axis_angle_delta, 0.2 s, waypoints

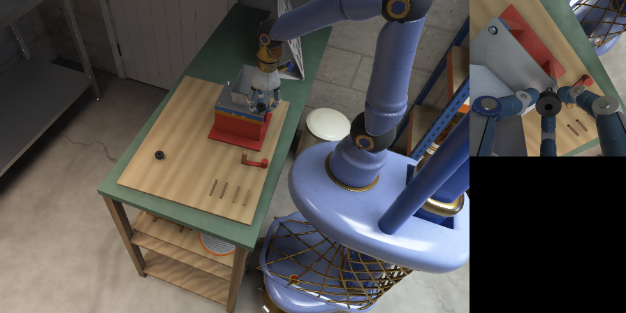R 379 -79 185, -1 1 -100, -42 91 1, 25, tips 0 -20 147, 19 10 148, -17 11 148. Base. Camera 217 706 938, 17 -59 -79, -93 -35 6

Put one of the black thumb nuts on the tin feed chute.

position: 0.0 0.0 -0.4; gripper: 1.0; thumb: 0.0 0.4 -0.2; index: -1.0 -0.3 -0.3; middle: 0.9 -0.3 -0.4
base: 0.0 0.0 0.0
